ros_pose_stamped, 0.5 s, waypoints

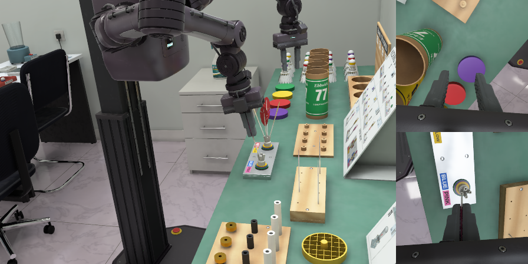R 406 -113 130, 20 3 -98, 97 13 20, 1. L 425 308 206, 0 0 -100, -81 -59 0, 36. Camera 771 -1191 618, -41 83 -38, 91 40 -11
right_pose: {position: {x: 0.4058, y: -0.1132, z: 0.1305}, orientation: {x: 0.655, y: 0.749, z: 0.077, w: 0.068}}
right_gripper: {position: 0.0014}
left_pose: {position: {x: 0.4251, y: 0.3076, z: 0.2058}, orientation: {x: 0.891, y: -0.454, z: 0.002, w: 0.000}}
left_gripper: {position: 0.0359}

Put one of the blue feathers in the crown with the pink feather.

right_pose: {position: {x: 0.4060, y: -0.1132, z: 0.1300}, orientation: {x: 0.655, y: 0.749, z: 0.074, w: 0.063}}
right_gripper: {position: 0.0245}
left_pose: {position: {x: 0.4257, y: 0.3077, z: 0.2056}, orientation: {x: 0.891, y: -0.455, z: 0.002, w: 0.000}}
